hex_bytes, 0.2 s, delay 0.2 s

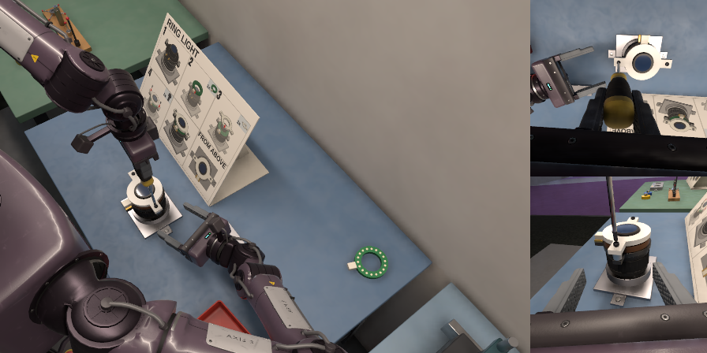R -170 964 477, -80 22 56, 58 0 82, 80. L -218 780 511, 0 100 0, -56 0 83, 28. Base. Camera 1937, 3 85 53, 100 -4 0

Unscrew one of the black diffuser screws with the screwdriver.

8008008008008008004608007F98087FF811D03FFF800800800
